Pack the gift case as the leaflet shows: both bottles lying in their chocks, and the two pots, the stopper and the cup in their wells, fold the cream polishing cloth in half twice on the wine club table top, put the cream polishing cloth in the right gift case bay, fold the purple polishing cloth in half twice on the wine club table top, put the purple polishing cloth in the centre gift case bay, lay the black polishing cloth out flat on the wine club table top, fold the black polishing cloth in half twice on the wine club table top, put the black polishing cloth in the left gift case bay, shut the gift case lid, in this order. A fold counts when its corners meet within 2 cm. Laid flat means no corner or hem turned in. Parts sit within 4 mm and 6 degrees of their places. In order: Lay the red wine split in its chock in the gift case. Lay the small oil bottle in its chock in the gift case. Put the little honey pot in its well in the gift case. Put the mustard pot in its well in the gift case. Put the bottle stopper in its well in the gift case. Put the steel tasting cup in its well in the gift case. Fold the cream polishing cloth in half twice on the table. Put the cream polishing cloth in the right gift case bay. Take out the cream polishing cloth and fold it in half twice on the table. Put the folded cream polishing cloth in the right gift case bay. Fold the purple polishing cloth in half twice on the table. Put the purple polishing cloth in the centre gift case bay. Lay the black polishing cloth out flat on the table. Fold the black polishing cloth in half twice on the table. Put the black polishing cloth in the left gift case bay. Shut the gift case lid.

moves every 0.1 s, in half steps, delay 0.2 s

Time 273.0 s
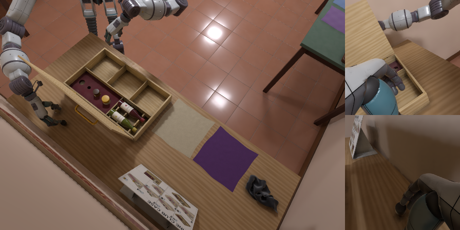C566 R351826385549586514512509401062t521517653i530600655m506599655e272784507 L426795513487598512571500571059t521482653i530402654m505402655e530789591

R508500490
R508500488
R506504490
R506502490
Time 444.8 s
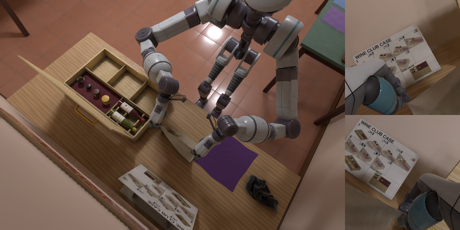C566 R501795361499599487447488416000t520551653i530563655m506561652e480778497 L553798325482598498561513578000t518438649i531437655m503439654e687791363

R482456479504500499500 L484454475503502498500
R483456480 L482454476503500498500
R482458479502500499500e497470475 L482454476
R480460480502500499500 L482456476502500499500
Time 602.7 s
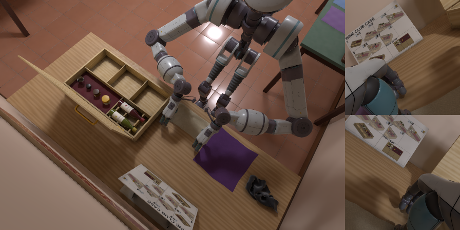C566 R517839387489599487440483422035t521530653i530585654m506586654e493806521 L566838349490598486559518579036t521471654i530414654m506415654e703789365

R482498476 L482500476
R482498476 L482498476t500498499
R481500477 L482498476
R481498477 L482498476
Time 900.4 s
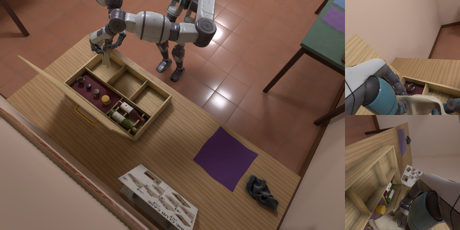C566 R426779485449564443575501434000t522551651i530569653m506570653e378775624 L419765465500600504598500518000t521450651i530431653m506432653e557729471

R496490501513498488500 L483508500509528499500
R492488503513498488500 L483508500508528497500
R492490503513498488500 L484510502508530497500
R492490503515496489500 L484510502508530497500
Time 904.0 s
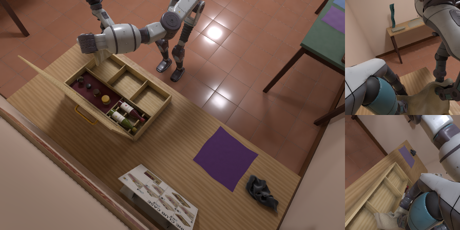C566 R418773491479594473580500439000t521551651i530569653m506570653e375761617 L402772469516596523580501440000t521450651i530431653m506432653e511736486

R433516548510500493500 L435514547
R438516547508500494500 L437520546497500500500
R442522546508500494500 L436528544497500502500
R442530542508502497500 L437534543498498504500e452504542
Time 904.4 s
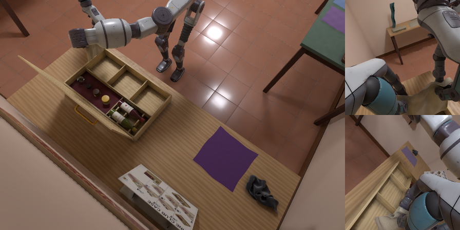C566 R405776501483596478580500440000t521551651i530569653m506570653e372761628 L389775479516596522580500440000t521450651i530431653m506432653e500735493

R446536539507502503500 L445536540501498504500e461500535
R458530528 L461530528504498505500e471498525
R474524519504500505500 L477522516e482498516
R489510508 L489508505e493496507
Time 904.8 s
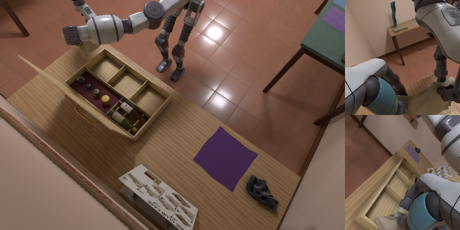C566 R394782510484597482580502440000t521551651i530569653m506570653e371761637 L377782488514596522580502440000t521450651i530431653m506432653e489735502

Le498498501
hold
hold
L498500501
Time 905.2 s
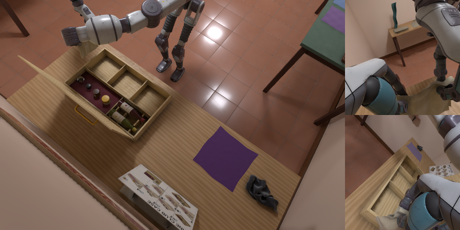C566 R391784511483597483580504440000t521551651i530569653m506570653e370762640 L375784489513596523581503441000t521450651i530431653m506432653e486735505

hold
hold
hold
hold
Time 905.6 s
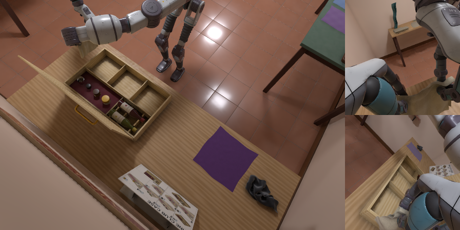C566 R391784511483597483580504440000t521551651i530569653m506570653e370762640 L374784489513596523581503441000t521450651i530431653m506432653e486735505

R510488490 L511486492
R522472482499500498500 L524472482
R536456471 L539456469
R546450464499500498500 L547450466499500498500
R549446462499500498500e503478453 L549446465
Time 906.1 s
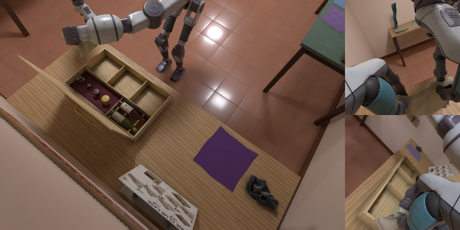C566 R394780509483597482580503440000t521551651i530569653m506570653e370761637 L377780487513597523581503441000t521450651i530431653m506432653e489734502

R549446465498500497500 L547446469499502498500
R545442467 L545446470499502498500
R544446468 L543448471
R535456473499500498500 L536458474500500497500
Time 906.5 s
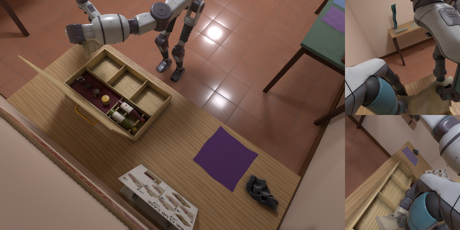C566 R404769502485597481580501440000t521551651i530569653m506570653e371757628 L387769480514597521580502440000t521450651i530431653m506432653e499729494

R523472481 L525472480e515478489
R510488490499500498500t501500500i499500500m500501501 L511486492e505486496
Rt500492501i500505500m500506501
Rt500488502i500508501m500508501
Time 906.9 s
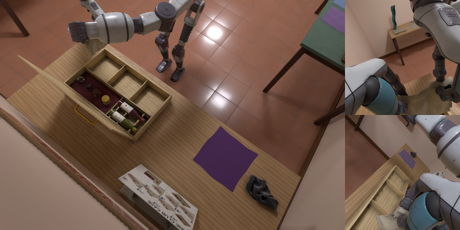C566 R410762497485597481580500440000t521551651i530569653m506570653e373754619 L394762475515597521580501440000t521450651i530431653m506432653e504725491

Rt500488502i500508501m500507501
hold
hold
hold
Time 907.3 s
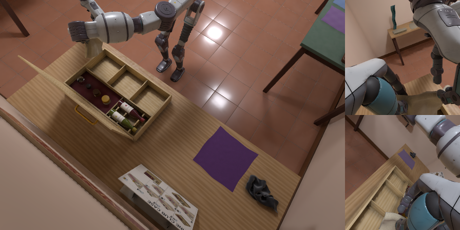C566 R410761497486597481580500440017t521540653i530577654m506577654e373754619 L394761475515597521580500440000t521450651i530431653m506432653e504724490

Rt500499500i500501500m500501500
Rt500495500i500505500m500505500
Rt500492500i500508500m500508500
Rt500491500i500509500m500509500
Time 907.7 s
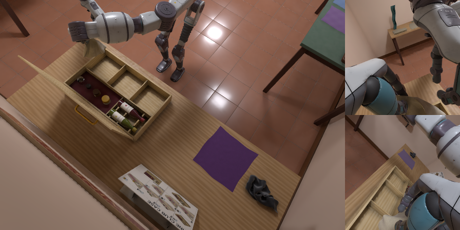C566 R410761497486597481580500440020t521538653i530578654m506578655e373754619 L394761475515597521580501440000t521450651i530431653m506432653e504724490

hold
hold
hold
hold
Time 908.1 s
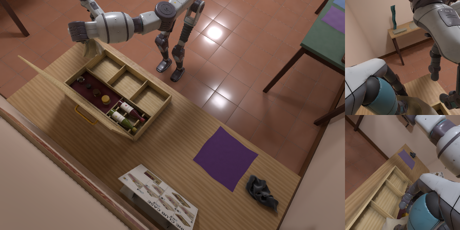C566 R410761497486597481580500440039t521529653i530588654m506588655e373754619 L394761475515597521580501440000t521450651i530431653m506432653e504724490

Rt500498500i500501500m500501500
Rt500495500i500504500m500505500
Rt500495500i500505500
hold
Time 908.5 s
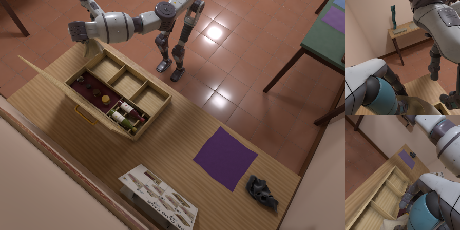C566 R410761497486597481580500440041t521528653i530589654m506588655e373754619 L394761475515597521580501440000t521450651i530431653m506432653e504724490

hold
hold
R501498502
R506490508
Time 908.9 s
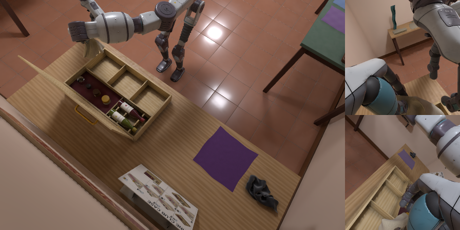C566 R410761497486597481580500440049t521523653i530593654m506593655e373754619 L394761475515597521580501440000t521450651i530431653m506432653e504724490

R513480518
R516474523
R516474523
R518476522
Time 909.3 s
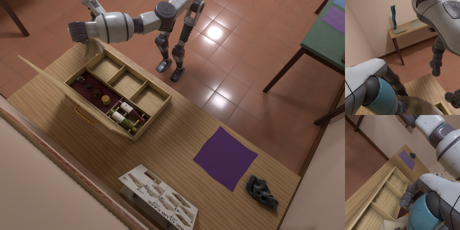C566 R412759499486597481580500440049t521523653i530593654m506593655e372753620 L394761475515597521580501440000t521450651i530431653m506432653e504724490

R518480519
R513486511
hold
R500500500
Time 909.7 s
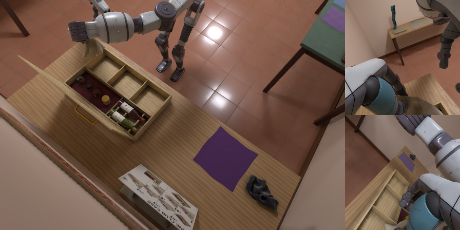C566 R415754503485597480580500440049t521523653i530593654m506593655e371751621 L394761475515597521580501440000t521450651i530431653m506432653e504724490

hold
hold
hold
hold
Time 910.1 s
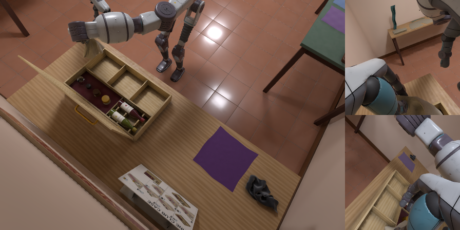C566 R416754503486597481580500440049t521523653i530593654m506593655e371751621 L394761475515597521580501440000t521450651i530431653m506432653e504724490

hold
hold
hold
hold
hold
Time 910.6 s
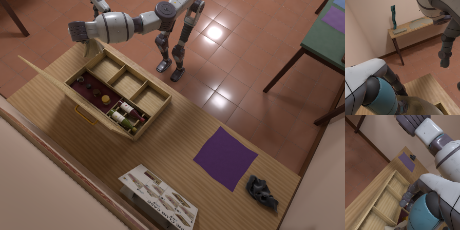C566 R416754503486597481580500440049t521523653i530593654m506593655e371751621 L394761475515597521580501440000t521450651i530431653m506432653e504724490

hold
hold
hold
R495502504503504493500 L504498499
R489504505504510485500 L508492497
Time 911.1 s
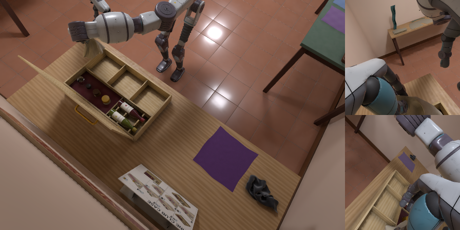C566 R416754503486597481580500440049t521523653i530593654m506593655e371751621 L394761475515597521580501440000t521450651i530431653m506432653e504724490

R483506507505516479500 L510488497
R480508510506518474500 L512484499
R478508511506518471500e495514533 L514484499
R479510512506518471500 L516484498
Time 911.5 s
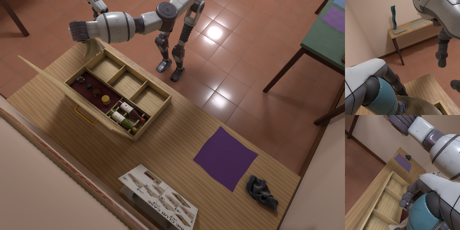C566 R414755504495599484574493433049t521523653i530593654m506593655e371753624 L396760475515597521580501440000t521450651i530431653m506432653e506724489

R479510512507518473500 L516484498
R479512512507520473500 L515484497
R480512510506520471500 L514484499
R479510512505518472500 L514486499
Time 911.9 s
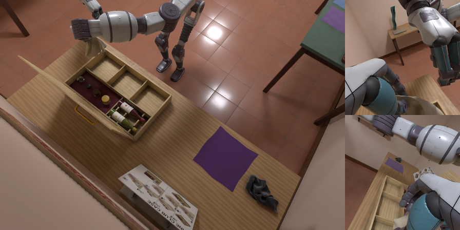C566 R410757507513598489562483424049t521523653i530593654m506593655e370756630 L399756474515597521580501440000t521450651i530431653m506432653e510723487

R479512512506518474500 L516484498
R482512513507518473500 L518484497
R481512511506520471500 L516484496
R481514511506520471500 L515486497
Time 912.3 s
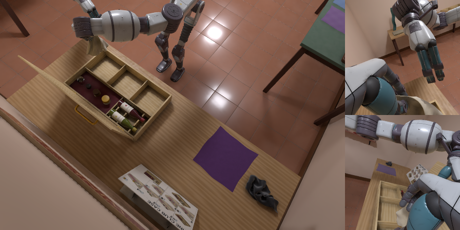C566 R407759510531594490547475415049t521523653i530593654m506593655e370761637 L402753474515597521580500440000t521450651i530431653m506432653e513722485

R480514510506518471500 L516486498500502497500e514486495
R481514508507518473500 L516486498e516486496
R484516504507518473500 L514484499
R484512502506520471500 L513484498500500500500
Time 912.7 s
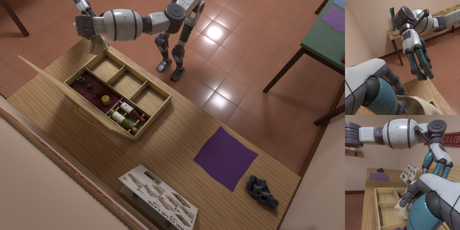C566 R404761512549587489530471409049t521523653i530593654m506593655e371765644 L405750473516597521580500440000t521450651i530431653m506432653e516720484

R487518499506520471500 L515486497
R488522497507520473500e505514528 L515486497
R490524493507518473500e508514524 L514484499
R490524493505518472500 L514484499
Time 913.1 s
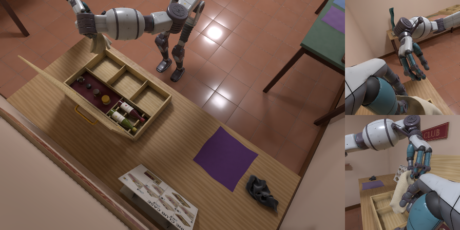C566 R401764512563576485511472405049t521523653i530593654m506593655e372769650 L408747473516597520580500440000t521450651i530431653m506432653e519719482

R490524493505520472500 L513488498
R490522493506520471500 L514486495
R490518493507520473500 L513484498
R493520493507518473500 L514484499
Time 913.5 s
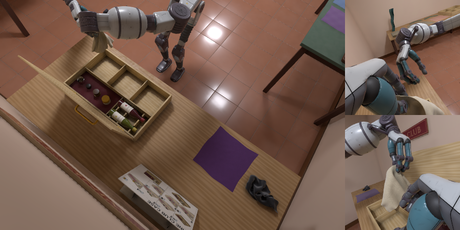C566 R399768510575563478492476403049t521523653i530593654m506593655e374773654 L411744473516597521580500440000t521450651i530431653m506432653e522717481

R494522495507518473500 L514484499
R493524493506520471500 L515482497
R491524494505520472500 L516484496
R491526494505520472500 L516484496
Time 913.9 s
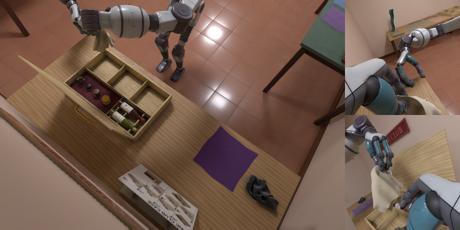C566 R398771508583548471476484404050t521523653i530593654m506593655e375776658 L414741472516597520580500440000t521450651i530431653m506432653e524716480

R493524493507520473500 L518484497
R494522492507518473500 L514484499
R495518494505514479500e503504515 L512488499
R496512495502510486500e501500512 L507494500
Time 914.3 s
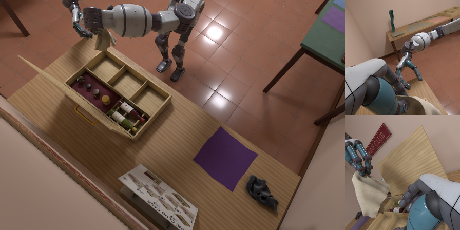C566 R396775506586533461460495408050t521523653i530593654m506593655e377780663 L417738472516597520580500440000t521450651i530431653m506432653e527715479

L504498499
R500504500500502497500
R500502500
hold
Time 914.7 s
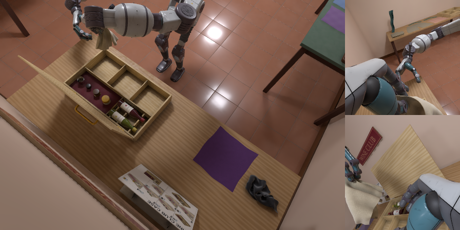C566 R396777505586526457455500411050t521523653i530593654m506593655e377780665 L419736472516597521580500440000t521450651i530431653m506432653e529715479

hold
B500501500
B501503500
B502505500
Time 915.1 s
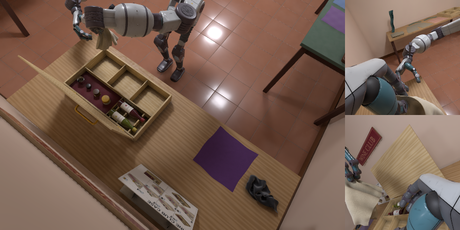C566 R396777505586526456455500411050t521523653i530593654m506593655e378780665 L419736472516597521580500440000t521450651i530431653m506432653e529715479

B502507500
B503510500
B503513500
B504515500
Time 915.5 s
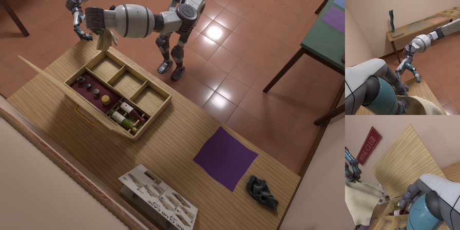C566 R397777504586526456455500411050t521523653i530593654m506593655e379780663 L420736470516597521580500440000t521450651i530431653m506432653e530715477

B505517500
B506519500
B506521500
B507524500
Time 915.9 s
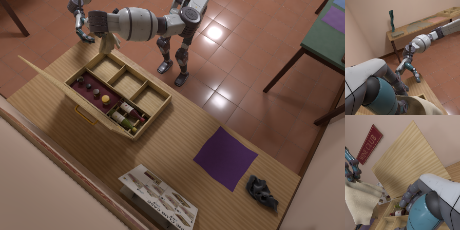C566 R401777498586526456455500411050t521523653i530593654m506593655e382780658 L424736465516597521580500440000t521450651i530431653m506432653e534715472

B508526500
B508528500
B508529500
B509531500
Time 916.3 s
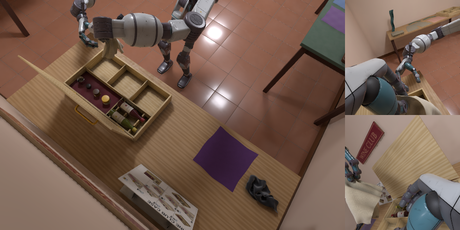C566 R408777490586526456455500411050t521523653i530593654m506593655e389780651 L431736456516597521580500440000t521450651i530431653m506432653e540715465

B510533500
B510535500
B511536500
B511537500
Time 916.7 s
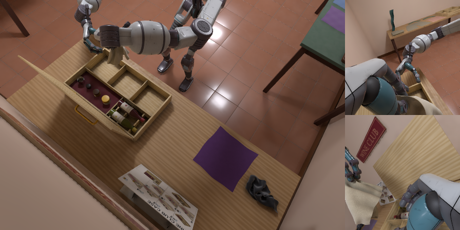C566 R416777480586526456455500411050t521523653i530593654m506593655e397780640 L439736446516597521580499440000t521450651i530431653m506432653e548715454

B511538500
B511539500
B512540500
B512541500
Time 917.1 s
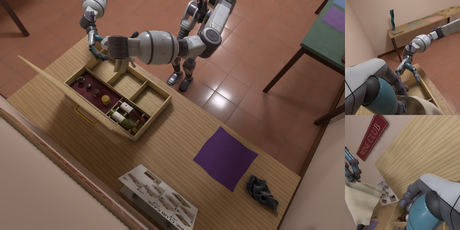C566 R426777467586526456455500411050t521523653i530593654m506593655e406780628 L449736433516597521580500440000t521450651i530431653m506432653e557715442

B512542500
B512542500
B513543500
B513543500
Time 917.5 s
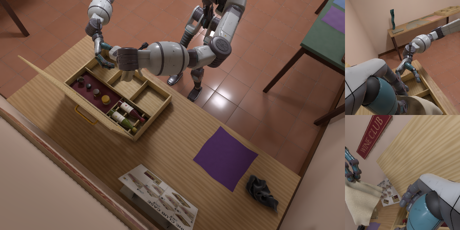C566 R437777453586526456455500411050t521523653i530593654m506593655e417780614 L460736419516597521580500440000t521450651i530431653m506432653e568715428

B512543500
B512543500
B512542500
B513542500
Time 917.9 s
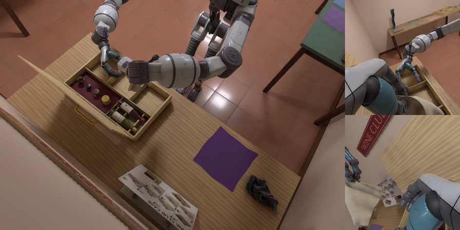C566 R448778438586526456455500411050t521523653i530593654m506593655e428780599 L471737404516597521580500440000t521450651i530431653m506432653e579715413

B512541500
B512541500
B512540500
B512540500
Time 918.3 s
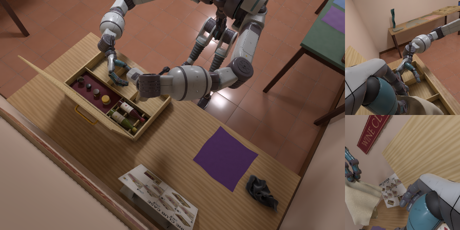C566 R459777424586526456455500411050t521523653i530593654m506593655e439780585 L482736390516597521580500440000t521450651i530431653m506432653e591715399

B511538500
B510537500
B510536500
B510534500
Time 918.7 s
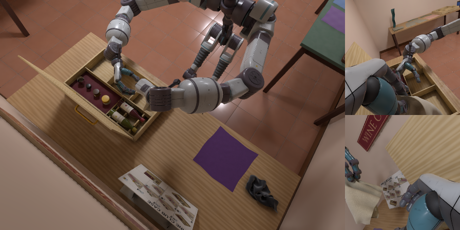C566 R469777411586526456455500411050t521523653i530593654m506593655e450780572 L493736377516597521580500440000t521450651i530431653m506432653e601715386

B510532500
B509531500
B509530500
B508528500
